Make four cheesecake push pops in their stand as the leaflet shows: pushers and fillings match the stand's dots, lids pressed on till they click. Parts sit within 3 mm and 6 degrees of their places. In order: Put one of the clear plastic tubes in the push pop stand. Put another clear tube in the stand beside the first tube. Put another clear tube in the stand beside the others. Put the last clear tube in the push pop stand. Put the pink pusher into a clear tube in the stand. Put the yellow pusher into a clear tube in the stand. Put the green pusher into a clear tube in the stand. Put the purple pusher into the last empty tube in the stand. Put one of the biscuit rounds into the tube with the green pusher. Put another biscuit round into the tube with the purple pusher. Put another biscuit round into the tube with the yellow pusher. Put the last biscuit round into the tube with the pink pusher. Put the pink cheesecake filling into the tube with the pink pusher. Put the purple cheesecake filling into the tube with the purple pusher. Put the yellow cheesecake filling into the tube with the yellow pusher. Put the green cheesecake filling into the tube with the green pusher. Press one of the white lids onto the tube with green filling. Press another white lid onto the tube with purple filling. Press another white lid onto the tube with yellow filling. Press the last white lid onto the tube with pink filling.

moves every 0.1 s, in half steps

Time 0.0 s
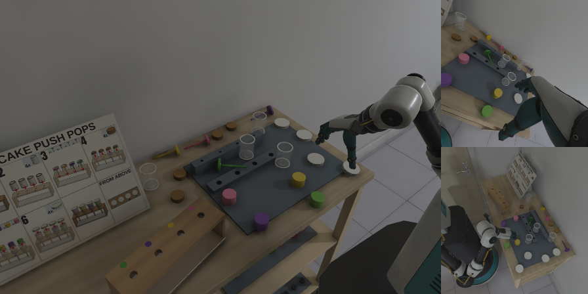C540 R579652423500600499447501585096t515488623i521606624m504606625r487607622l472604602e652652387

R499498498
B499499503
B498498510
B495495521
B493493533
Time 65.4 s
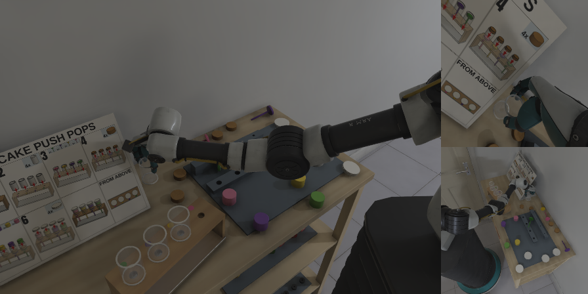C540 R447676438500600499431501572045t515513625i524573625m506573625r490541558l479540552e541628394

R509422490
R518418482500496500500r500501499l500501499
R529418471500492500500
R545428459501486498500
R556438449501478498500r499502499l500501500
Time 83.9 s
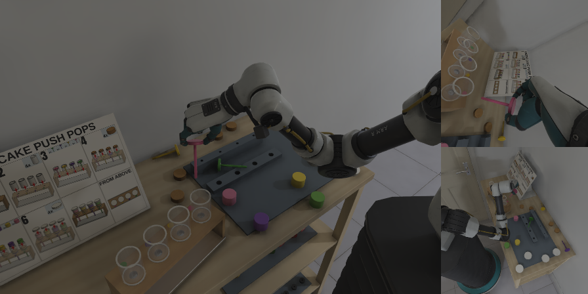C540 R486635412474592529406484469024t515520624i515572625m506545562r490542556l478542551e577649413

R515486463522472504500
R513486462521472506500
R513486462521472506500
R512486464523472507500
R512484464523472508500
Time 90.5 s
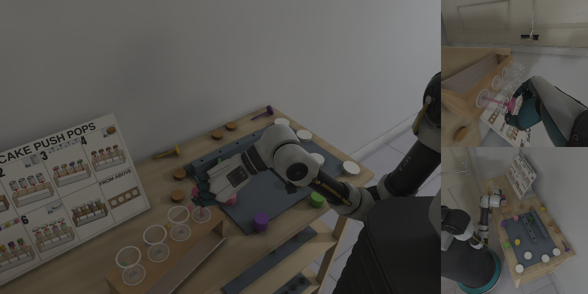C540 R491654388435564540448501414024t515520624i515572625m506545562r490543556l478542551e599663382

R501504498
R501502498
R501500498
R501500498
hold
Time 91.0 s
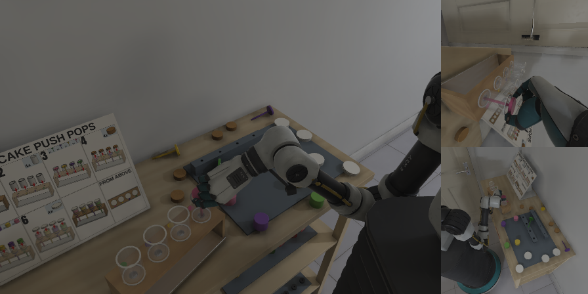C540 R492656388435564540448501414024t515520625i515572625m506545562r490543556l478542551e600663383

R499498498
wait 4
Rt500507499i501492499
Rt500502500i500497500
Rt500499500i500501500
Rt500497500i500503500
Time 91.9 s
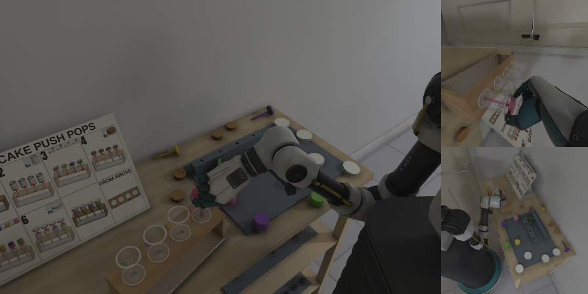C540 R491656388435564540448501414025t515519625i515572626m506545562r490543556l478542551e600663383

Rt500495500i500505500
Rt500493500i500508500m500499505r500498503l500498504
Rt500496500m500499506r500498506l500499503
Rm500501507r500500505l501498506
Rm500500506r500500503l500500503
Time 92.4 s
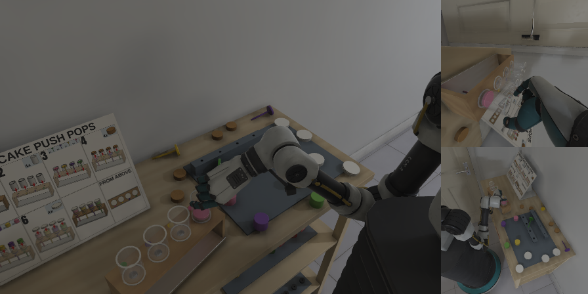C540 R491656388435564540448501414035t515512625i515581625m506544568r490541560l478541554e600663383

Rm500500505r500500502l500500503
Rr500500502l500500502
Rm500500502r500500502
Rr500500502
Rl501500501
Rr500499501
Rr500499501l500499501
R501494498t500499500i500501500l500499501
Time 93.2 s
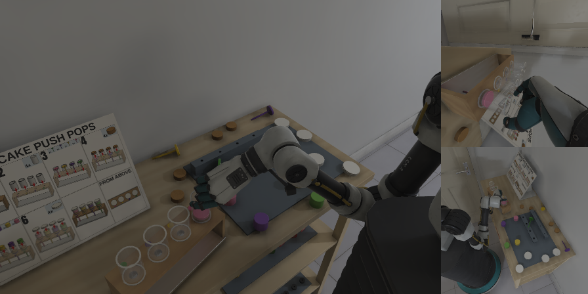C540 R491656388435564540448501414036t515512625i515581625m506544574r490540566l479539559e600663383

R501486498
R501474498
R501462498
R499460502498504499500
R496466507493508496500
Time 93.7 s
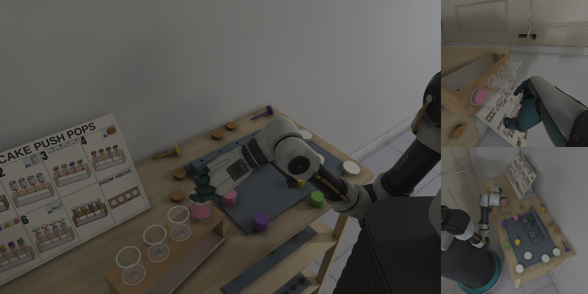C540 R491649388435565540447500415037t515511625i515582625m506544574r490540566l479539560e596663383

R492478514487514494500
R484490518484520491500
R481498522480524490500
R476500524478526490500
R477500529478528490500
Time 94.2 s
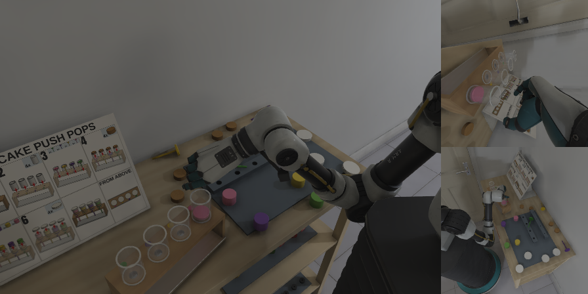C540 R488648394448576539433492427037t515511625i515582625m506544574r490540566l479539560e589661390

R477498529477530492500
R479498529477530492500
R479496531477530493500
R479498531479530494500
R477498531478532496500
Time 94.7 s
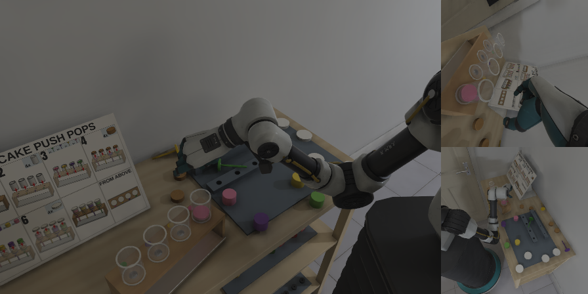C540 R483649402463586535416484449037t515511625i515582625m506544574r490540566l479539560e583657397

R477500531478532496500
R478502533478532496500
R479504536480532498500
R479504538480532498500
R478506540479532500500
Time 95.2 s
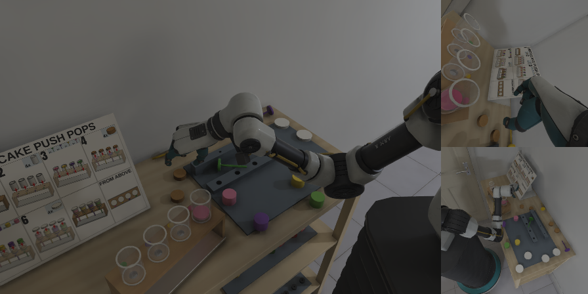C540 R477650411474593526405479477037t515511625i515582625m506544574r490540566l479539560e579654402

R478506542479532500500
R480510540481532501500
R480508542480532503500
R480512542480534503500
R481512545480534505500
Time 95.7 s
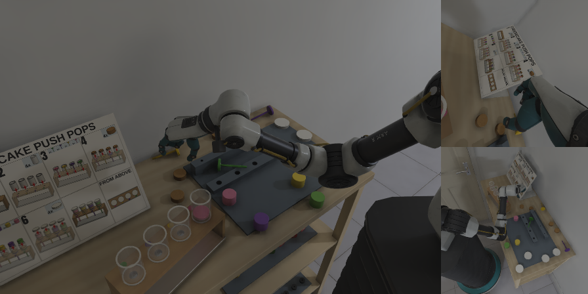C540 R472654422478596516403477508037t515511625i515582625m506544574r490540566l479539560e577651408

R481516545480532505500
R482518547482532505500
R486522550482532505500
R490524551483534508500
R491526554483534510500
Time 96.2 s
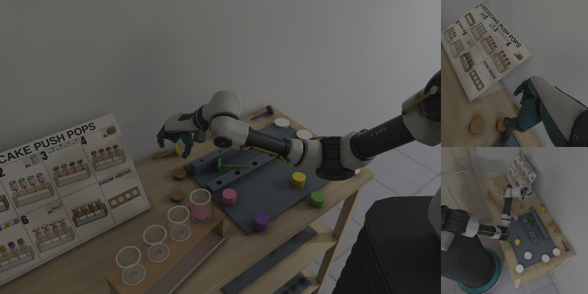C540 R468659433477597507409476535037t515511625i515582625m506544574r490540566l479539560e576648412

R491528554483534510500
R492528556483534510500
R494528557483534510500
R498530560483534510500
R500532560484532512500
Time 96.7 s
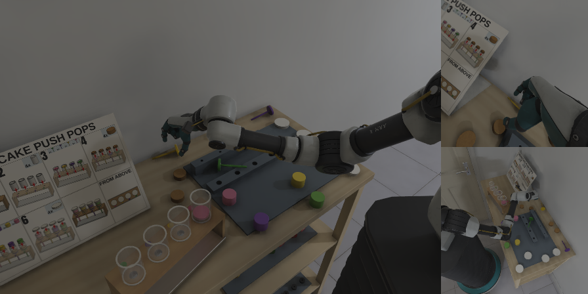C540 R466668448470595499428478565037t515511625i515582625m506544574r490540566l479539560e576647416

R501532563486532513500
R502534565486532513500
R504532566484534514500
R508534567485534515500
R512538568485532515500
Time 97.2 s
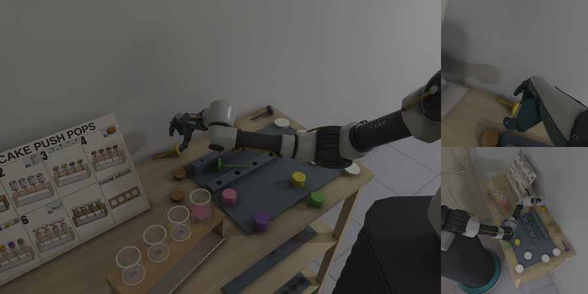C540 R466677465458591497451481585037t515511625i515582625m506544574r490540566l479539560e576645419

R511544570487532515500
R505548562488526513500
R494550544493516510500
R488546521498508506500
R488542507
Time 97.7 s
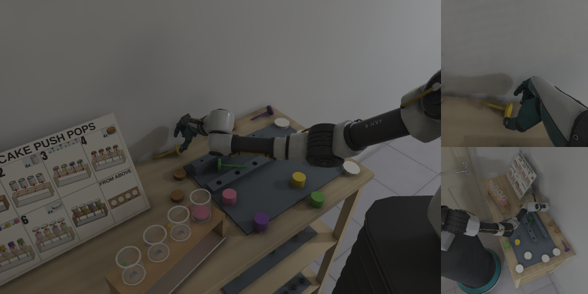C540 R465689477450587497467484593037t515511625i515582625m506544574r490540566l479539560e570642418

R492536500
R496530499
R501522496500500500500
R501512496
R501506496500498500500
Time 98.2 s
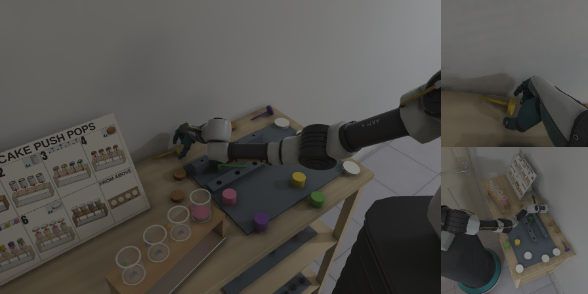C540 R464696477450587498467483593037t515511625i515582625m506544574r490540566l479539560e565641414

R501502496
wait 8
R502494499
hold
hold
R505492497
R504488499
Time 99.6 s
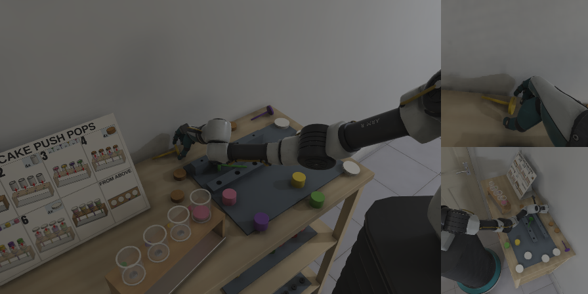C540 R464696477450587497466484593037t515511625i515582625m506544574r490540566l479539560e564641414

R506488500
R504490499500500500500
hold
hold
Rt500504500i500495500
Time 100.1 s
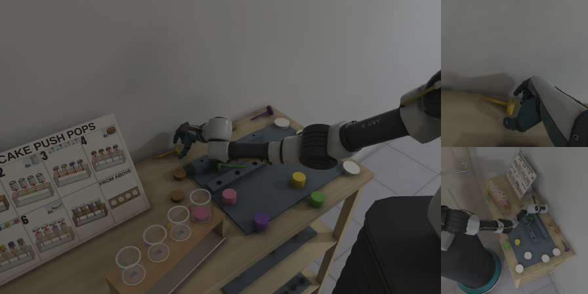C540 R465696477451587497466484593037t515511625i515582625m506544574r490540566l479539560e565641415

hold
Rt500505500i500495500
Rt500504500i500495500
Rt500504500i500495500
Rt500504500i500495500
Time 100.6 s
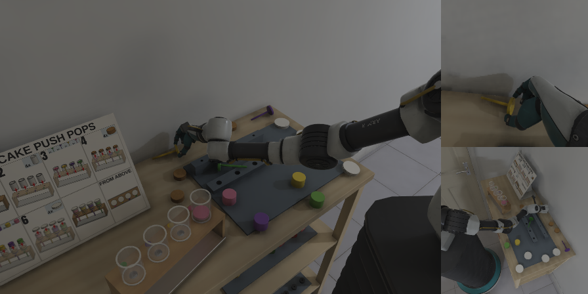C540 R465695477451587497466484593026t515518625i515574626m506544574r490540566l479539560e565641415

Rt500504500i500494500
Rt500501500i500499500
Rt501505499i501495499m500500499l500500499
Rt500509498i501491498m500500497r500500497l501500497
Rt500511498i501490498
Rt500511498i501489498m500500497r500500497l501501497
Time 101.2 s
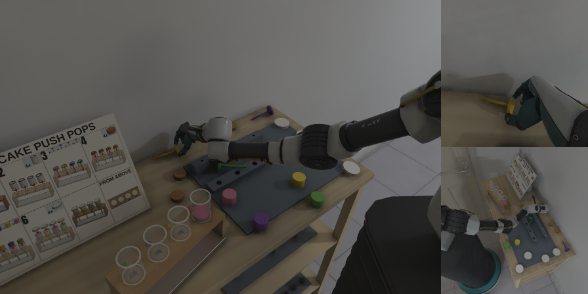C540 R465695477451587497466484593023t515520624i515572625m506544572r490540564l479539557e565641415

Rm500500497r500500497l501500497
Rt501510498m500500497l500500498
Rm500500497r500500497l500500498
hold
R502492499m500500497r500501497l500501498
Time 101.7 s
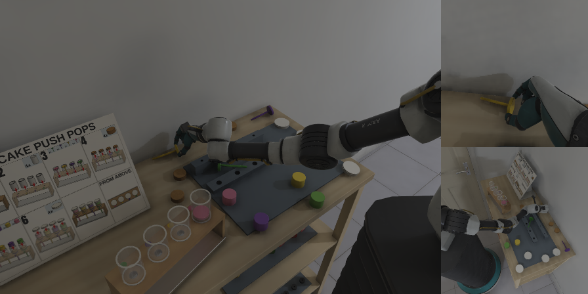C540 R465695477451587497466484593023t515520624i515571625m506544567r490540559l479540554e565641415

R502486499
R502476499m500500497r500501498l500501498
R504468499
R505458497502502501500
R505450495m500501499r500501499l500501499
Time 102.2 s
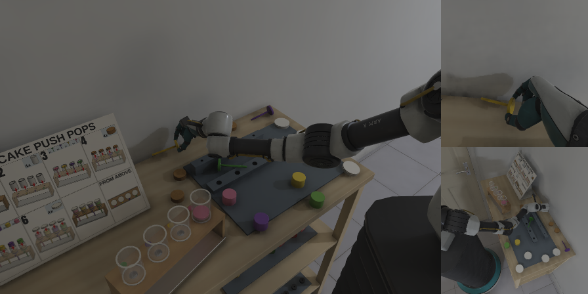C540 R465689477450587498467483593023t515520624i515571625m506544564r490541557l478541551e568642417

R505440489
R508430486
R508420473501496498500r499501499
R504416455502488494500
R500416435505478489500
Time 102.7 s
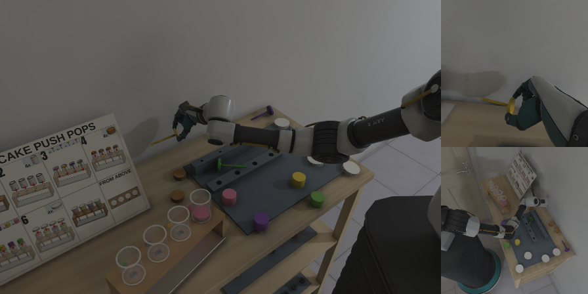C540 R466672471452588497462483591023t515520624i515571625m506545563r490542556l478542551e574642421

R495420422508468486500
R493428415511464484500
R494432413513462485500
R497436416512462487500
R500436419512460487500
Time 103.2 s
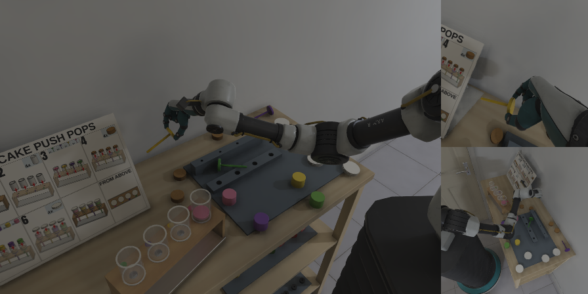C540 R465656451465593493435481574023t515520624i515571625m506545563r490542556l478542551e574643420

R503438424514460487500
R506444427515460490500
R509450432515462490500
R513454433515462492500
R514456435517462492500
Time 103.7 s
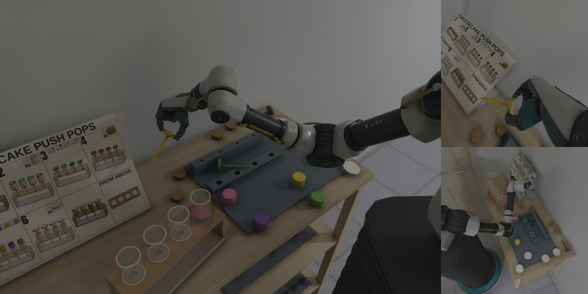C540 R467644434475597496414480546023t515520624i515571625m506545563r490542556l478542551e570642418

R516460438518462495500
R515464440518462495500
R516468442518462495500
R516472444518462497500
R515472448520462497500
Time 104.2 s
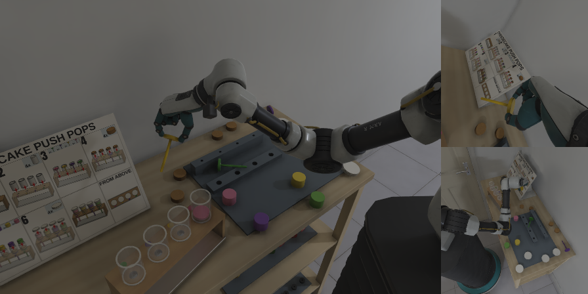C540 R470637420479598505403479513023t515520624i515571625m506545563r490542556l478542551e568643414

R517476449520462497500
R520476452521462500500
R521480450520462502500
R520480452520464502500
R518482451520464502500
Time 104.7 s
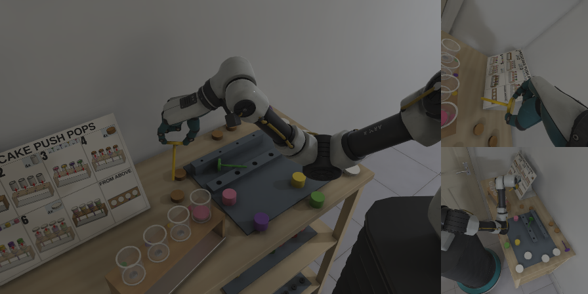C540 R475632409476596515405479478023t515520624i515571625m506545563r490542556l478542551e566645409

R515484454520464504500
R513486456520464504500
R515488456521464506500
R515488456521464508500
R513490456521464508500
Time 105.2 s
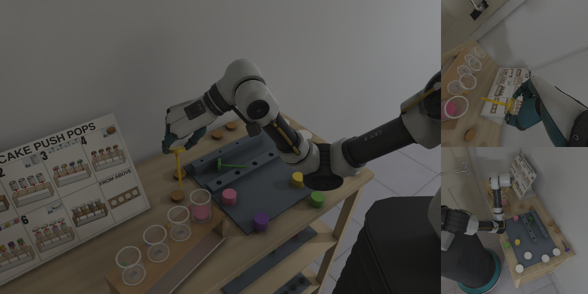C540 R477630399465591523417482447023t515520624i515571625m506545563r490542556l478542551e566647403

R511488455521464508500
R511488455522464510500
R510488457521466512500
R510490457521466512500
R510490457521466514500t502510499r500501500
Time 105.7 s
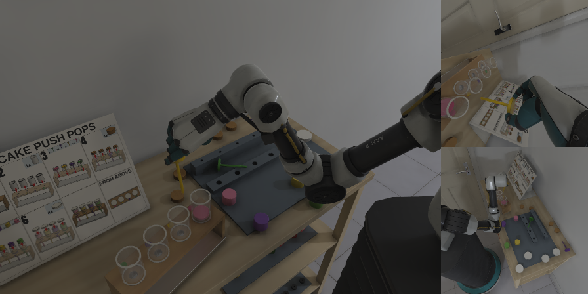C540 R479627389450582527438488422023t515520624i515571625m506545563r490543556l478542551e565650395

R512492458521466514500
R512490458520468516500
R510488457520468516500
R506492456520468518500
R504500455518470518500
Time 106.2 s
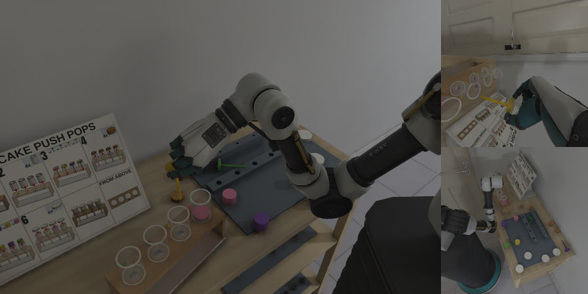C540 R480626379432569524463496407023t516520625i515571625m506545563r490543556l478542551e566652386

R501522459515478515500
R501552469509488507500
R497570482
R498570493
R500558500
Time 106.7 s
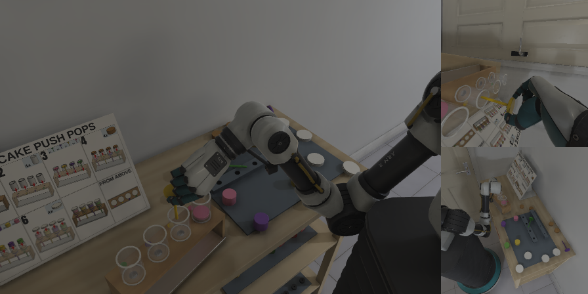C540 R479639374427565522471500404023t516520625i515571625m506545563r490543556l478542551e575657378

R502548499t499511498
R502538499
R503528497
R503516497
R501508496
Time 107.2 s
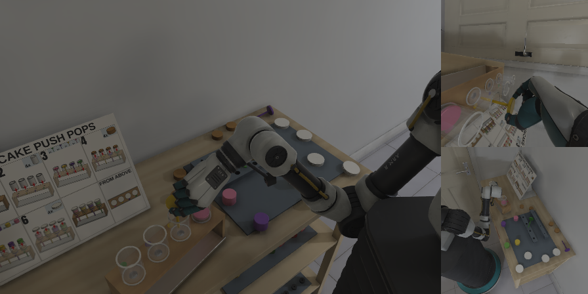C540 R479647374427565522471500404023t515520624i515571625m506545563r490543556l478542551e581660379

hold
hold
R501498498
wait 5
R501498496
hold
R499498498
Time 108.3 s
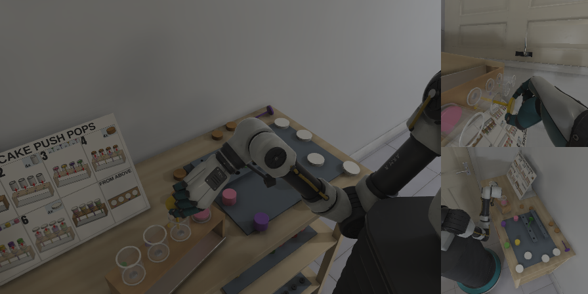C540 R479648374427565522471500404023t515520624i515571625m506545563r490543556l478542551e582660378

R501498498t501510498
hold
hold
R503498497
R507500498
R507504498502500501500
